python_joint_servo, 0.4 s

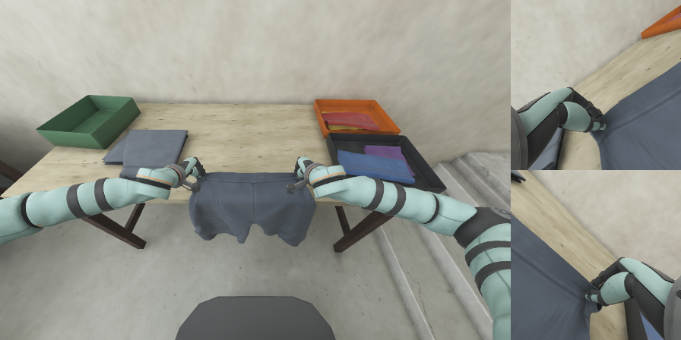R joints 55 54 -56 121 43 -90 106, 532 -145 860, 26 6 -96, 97 -1 26, 0, tips 13 32 105, 17 42 105, 2 38 105. L joints 55 68 -61 122 37 -65 109, 533 183 859, 26 -24 -94, -97 -3 -26, 0, tips 12 -33 106, 18 -43 106, 3 -43 106. Torso joints 201. Base. Head 0 40. Camera 168 0 1320, 64 0 -77, 0 -100 0
right.servo_j([0.960, 0.949, -0.986, 2.112, 0.750, -1.565, 1.846])
right.gripper.move(0.000)
right.move_thumb(0.013, 0.032, 0.105)
right.move_index(0.017, 0.042, 0.105)
right.move_middle(0.002, 0.038, 0.105)
left.servo_j([0.964, 1.188, -1.070, 2.128, 0.638, -1.138, 1.896])
left.gripper.move(0.000)
left.move_thumb(0.012, -0.033, 0.106)
left.move_index(0.018, -0.043, 0.106)
left.move_middle(0.003, -0.043, 0.106)
torso.move(0.201)
base.move(0.000, 0.000, 0.000)
head.move(0.000, 0.698)

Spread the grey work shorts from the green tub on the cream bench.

right.servo_j([0.989, 0.917, -0.990, 2.002, 0.756, -1.489, 1.780])
right.move_thumb(0.015, 0.055, 0.096)
right.move_index(0.016, 0.028, 0.098)
right.move_middle(0.004, 0.032, 0.101)
left.servo_j([1.000, 1.141, -1.084, 2.012, 0.672, -1.074, 1.823])
left.move_thumb(0.015, -0.058, 0.095)
left.move_index(0.016, -0.026, 0.098)
left.move_middle(0.004, -0.034, 0.102)
